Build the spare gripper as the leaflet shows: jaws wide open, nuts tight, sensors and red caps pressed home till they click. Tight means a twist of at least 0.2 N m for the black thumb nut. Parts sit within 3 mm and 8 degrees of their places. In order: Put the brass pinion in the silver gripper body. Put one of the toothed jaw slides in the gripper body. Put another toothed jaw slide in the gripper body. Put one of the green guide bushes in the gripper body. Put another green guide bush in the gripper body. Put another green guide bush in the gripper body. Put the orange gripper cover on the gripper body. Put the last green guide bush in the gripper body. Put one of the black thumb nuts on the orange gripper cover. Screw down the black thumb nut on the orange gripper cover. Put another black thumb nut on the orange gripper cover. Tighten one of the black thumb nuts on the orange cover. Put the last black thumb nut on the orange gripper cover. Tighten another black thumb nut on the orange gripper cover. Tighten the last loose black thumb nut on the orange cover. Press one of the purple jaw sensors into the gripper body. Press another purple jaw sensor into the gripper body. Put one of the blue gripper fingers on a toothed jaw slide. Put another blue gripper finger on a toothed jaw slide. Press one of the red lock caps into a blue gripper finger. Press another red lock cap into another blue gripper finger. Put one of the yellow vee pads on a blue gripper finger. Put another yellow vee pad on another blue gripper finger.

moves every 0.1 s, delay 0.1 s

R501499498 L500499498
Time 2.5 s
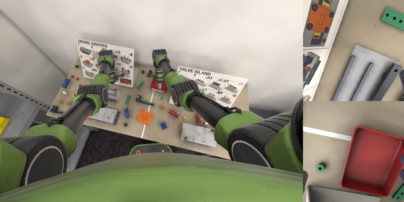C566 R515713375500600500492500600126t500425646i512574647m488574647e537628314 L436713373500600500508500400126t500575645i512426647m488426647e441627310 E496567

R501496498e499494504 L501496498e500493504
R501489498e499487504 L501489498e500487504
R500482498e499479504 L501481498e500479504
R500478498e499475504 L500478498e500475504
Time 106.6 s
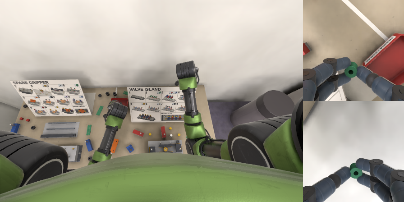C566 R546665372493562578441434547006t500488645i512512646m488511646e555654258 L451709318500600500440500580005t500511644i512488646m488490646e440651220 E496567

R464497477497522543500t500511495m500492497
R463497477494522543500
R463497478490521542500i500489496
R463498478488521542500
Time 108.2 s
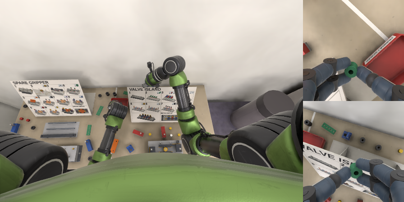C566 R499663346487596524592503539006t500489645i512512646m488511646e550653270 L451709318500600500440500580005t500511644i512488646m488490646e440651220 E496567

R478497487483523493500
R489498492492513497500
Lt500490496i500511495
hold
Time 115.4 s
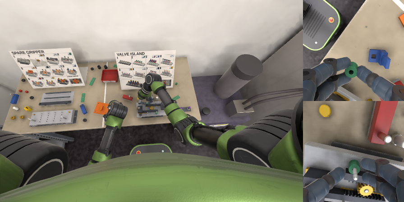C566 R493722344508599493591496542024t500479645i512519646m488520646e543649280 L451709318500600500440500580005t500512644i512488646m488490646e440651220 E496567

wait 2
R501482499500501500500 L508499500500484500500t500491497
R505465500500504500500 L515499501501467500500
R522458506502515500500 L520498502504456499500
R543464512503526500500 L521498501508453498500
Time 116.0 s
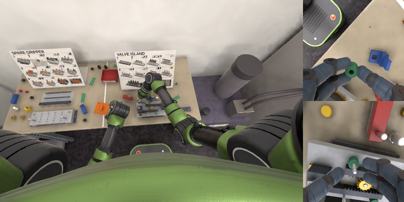C566 R493717344508599493591496541025t500478645i512521647m488521647e544650279 L453709318501600500427500569006t500512645i512488646m488491646e440652223 E496567

R560478517504534500500 L521498501512454495500
R569491519505537501500 L520499500516455493500
R573500520505538501500 L519499499518457489500
R574503521504538501500 L518500499519458486500
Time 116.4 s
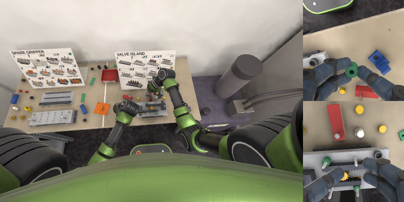C566 R510708350505600494600496506025t500478645i512521647m488521647e551652271 L460709319502599514402500520005t500512645i512488646m488491646e439653229 E496567

R574504521504538500500 L517500499517458482500
R572504521504538500500 L518500500514458480500
R566504519503534501500 L519500501508458478500
R556504516503529501500 L520500501504458477500
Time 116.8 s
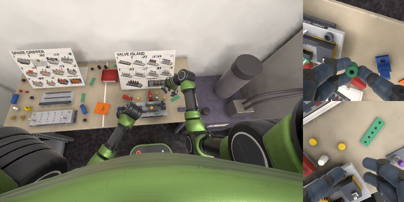C566 R539709359501600498590499456025t500478645i512521647m488521647e556653266 L467709319508592539409523465005t500512645i512488646m488491646e437652228 E496567

R537503510502519500500 L520499502499458476500
L520499502496457476500
L520499502494458476500
L519500501493458477500t500489495i500510496
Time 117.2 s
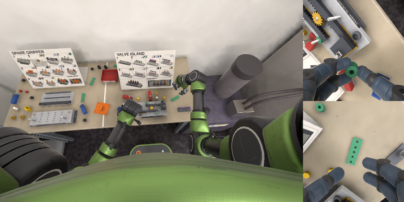C566 R550710362499600500579500438025t500478645i512521647m488521647e557653265 L473709320512589544441542431005t500512645i512488646m488491646e439653230 E496567

L519500501492458477500
L520500501491458477500
L520499502490457479500
L521499502488457481500
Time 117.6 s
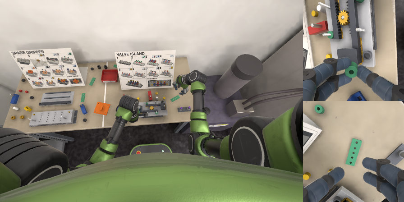C566 R551710362500600500578500438025t500478645i512521647m488521647e557653265 L481709321514589543496544410005t500512645i512488646m488491645e441653233 E496567

L520499502484457485500
L520500502481458489500
L519501503477460496500
L518501503474462502500
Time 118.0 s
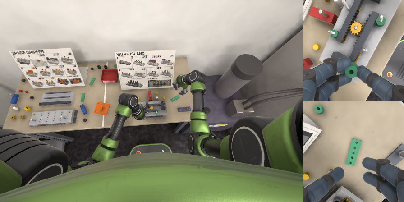C566 R550710362500600500578500438025t500478645i512521647m488521647e557653265 L488709322511594534549524416005t500512645i512488646m488491645e443654237 E496567

L519504504476464505500
L518507503481468506500
L512506501488478504500
L506503499
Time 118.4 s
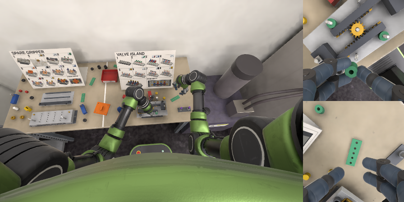C566 R550710362500600500578500438025t500478645i512521647m488521647e557653265 L494711323498600508581506442005t500512645i512488646m488491645e448654249 E496567

hold
hold
hold
hold
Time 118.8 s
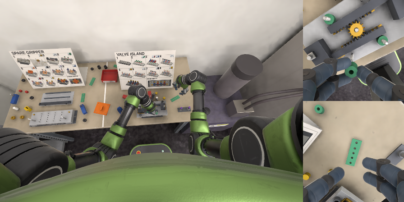C566 R550710362500600500578500438025t500478645i512521647m488521647e557654265 L496712323496600502586505449005t500512645i512488646m488491645e449654251 E496567

hold
R500499500
R499499500 L499500499
hold
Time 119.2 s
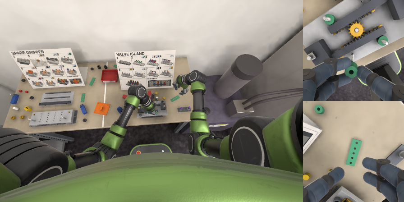C566 R550710362500600500578500438025t500478645i512521647m488521647e557653265 L496712323496600502586505449005t500512645i512488646m488491645e449654251 E496567

hold
hold
L498505501500500499500t500490496i500511496m500506498
L497510502499500498500
L497511502
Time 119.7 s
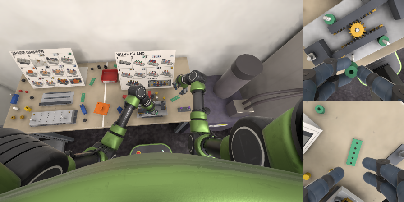C566 R550710362500600500578500438025t500478645i512521647m488521647e557653265 L495713323496600502586504449005t500512645i512488646m488491646e449654251 E496567

L499507501499500498500
L500506500500500499500
L500506499
hold
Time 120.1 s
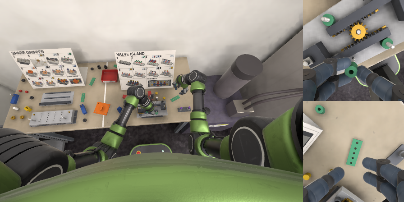C566 R550710362500600500578500438025t500478645i512521647m488521647e557653265 L495716324498600501586502449005t500512645i512488646m488491646e449654252 E496567

hold
hold
hold
L499497499
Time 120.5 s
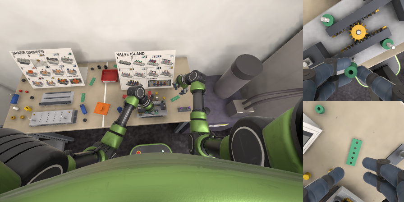C566 R550710362500600500578500438025t500478645i512521647m488521647e557653265 L495716324498600502586502449004t500511644i512488646m488491646e449654252 E496567

L499492498
L499492498
L500494499
hold
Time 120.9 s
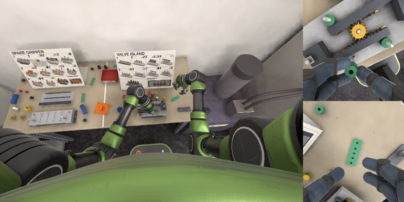C566 R550710362500600500578500438025t500478645i512521647m488521647e557653265 L495714324498600501586502449005t500511644i512488646m488491646e449654251 E496567

hold
hold
L500501499
L500503498501499501500
L500504498
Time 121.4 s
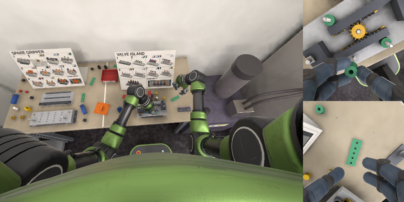C566 R550710362500600500578500438025t500478645i512521647m488521647e557653265 L495714324498600501586502449005t500511644i512488646m488491646e449654252 E496567

L500504498
L500505499
L500506499
hold
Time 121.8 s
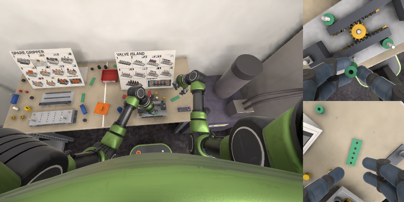C566 R550710362500600500578500438025t500478645i512521647m488521647e557653265 L495716324497600502587503450005t500511644i512488646m488491646e449654251 E496567

hold
hold
hold
hold
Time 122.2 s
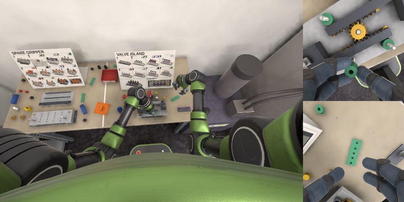C566 R550710362500600500578500438025t500478645i512521647m488521647e557653265 L495717324497600502587503450005t500512645i512488646m488492646e449654251 E496567

L499508498
L499514498
L499515498
L500509499t500493497i500509496m500504498
Lt500497499i500503499m500501499
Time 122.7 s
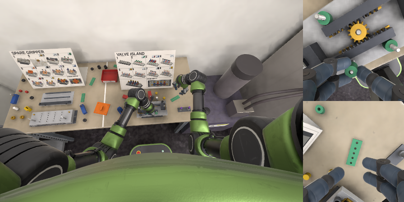C566 R550710362500600500578500438025t500478645i512521647m488521647e557653265 L495721323497600502587503450005t500512645i512488646m488492646e449654251 E496567

Lt500501500i500499500m500499500
Lt500502500i500498500m500498500
Lt500503500i500496500m500497500
Lt500504500i500495500m500495500
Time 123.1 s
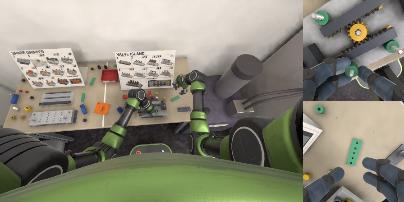C566 R550710362500600500578500438025t500478645i512521647m488521647e557653265 L495721323497600502587503450008t500514645i512487646m488491646e449654252 E496567

Lt500508500i500491500m500488500
Li500491501m500490501
Li500491501m500493501
Li500493501
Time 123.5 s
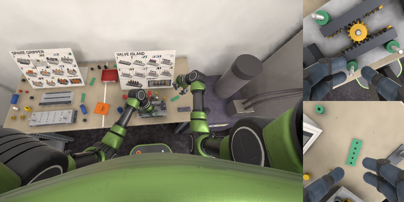C566 R550710362500600500578500438025t500478645i512521647m488521647e557653265 L495722323497600502587503450022t500520645i512480646m488481646e449654251 E496567

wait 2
Li500498501
Li500499501
Li500500501
hold
L499497499500501499500i500501501
L499482499502503498500
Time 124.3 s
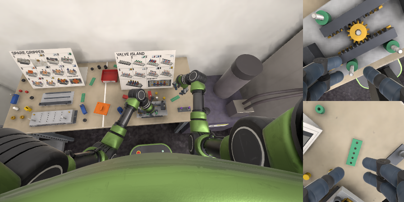C566 R550710362500600500578500438025t500478645i512521647m488521647e557653265 L495721323497600502587504450028t500522645i512475647m488479647e449654252 E496567

L497466499506507497500t500501500i500501500
L487461499515516494500t500500501i500503499
L474467500523526493500m500499500
L462478502527533496500
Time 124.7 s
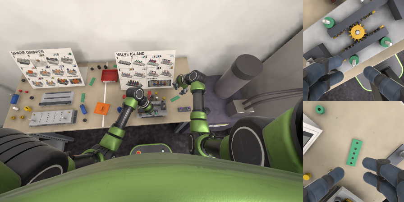C566 R550710362500600500578500438025t500478645i512521647m488521647e557653265 L494713324501600510582504443028t500523645i512476647m488479647e447654247 E496567

L455487504528537502500t500501500i500501500
L450494505526538510500
L448498506522539517500i500499500m500499500
L447500507517538523500
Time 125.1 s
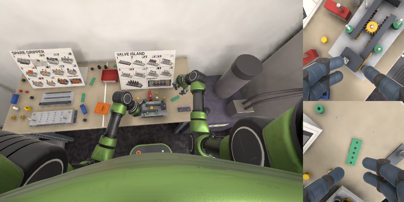C566 R550710362500600500578500438025t500478645i512521647m488521647e557653265 L480707326513591539552527419028t500523646i512478647m488478647e444654235 E496567

L446500508513538527500m500499500
L445500509509537530500
L445500508505537532500t500501500i500499500m500499500
L445500508501537533500
